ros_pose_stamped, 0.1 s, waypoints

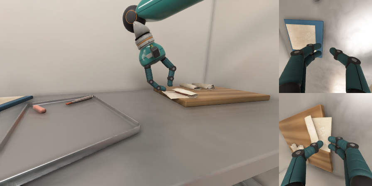R 528 -239 904, -10 -46 -88, 19 86 -48, 12, tips 0 -15 144, 12 15 146, -12 14 146. L 507 308 935, 19 0 -98, -98 1 -19, 21, tips 0 20 145, 12 -19 146, -12 -18 147. Base. Head -18 12. Camera 184 -28 957, 93 -30 -21, -31 -95 0
right_pose: {position: {x: 0.5281, y: -0.2391, z: 0.9037}, orientation: {x: -0.105, y: -0.964, z: 0.244, w: 0.027}}
right_gripper: {position: 0.0121}
right_thumb: {thumb_x: 0.0000, thumb_y: -0.0147, thumb_z: 0.1443}
right_index: {index_x: 0.0115, index_y: 0.0146, index_z: 0.1459}
right_middle: {middle_x: -0.0115, middle_y: 0.0143, middle_z: 0.1462}
left_pose: {position: {x: 0.5070, y: 0.3083, z: 0.9350}, orientation: {x: -0.701, y: 0.707, z: -0.069, w: 0.067}}
left_gripper: {position: 0.0210}
left_thumb: {thumb_x: 0.0000, thumb_y: 0.0196, thumb_z: 0.1453}
left_index: {index_x: 0.0115, index_y: -0.0187, index_z: 0.1464}
left_middle: {middle_x: -0.0115, middle_y: -0.0183, middle_z: 0.1465}
base: {forward: 0.0000, left: 0.0000, turn_left: 0.000}
head: {pan: -0.313, tilt: 0.209}

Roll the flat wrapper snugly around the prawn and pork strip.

right_pose: {position: {x: 0.5279, y: -0.2361, z: 0.8972}, orientation: {x: -0.114, y: -0.959, z: 0.260, w: 0.030}}
right_gripper: {position: 0.0186}
right_thumb: {thumb_x: 0.0000, thumb_y: -0.0185, thumb_z: 0.1457}
right_index: {index_x: 0.0115, index_y: 0.0172, index_z: 0.1469}
right_middle: {middle_x: -0.0115, middle_y: 0.0171, middle_z: 0.1472}
left_pose: {position: {x: 0.5068, y: 0.3084, z: 0.9357}, orientation: {x: -0.698, y: 0.710, z: -0.070, w: 0.067}}
left_gripper: {position: 0.0218}
left_thumb: {thumb_x: 0.0000, thumb_y: 0.0197, thumb_z: 0.1453}
left_index: {index_x: 0.0115, index_y: -0.0191, index_z: 0.1463}
left_middle: {middle_x: -0.0115, middle_y: -0.0184, middle_z: 0.1465}
base: {forward: 0.0004, left: 0.0001, turn_left: 0.000}
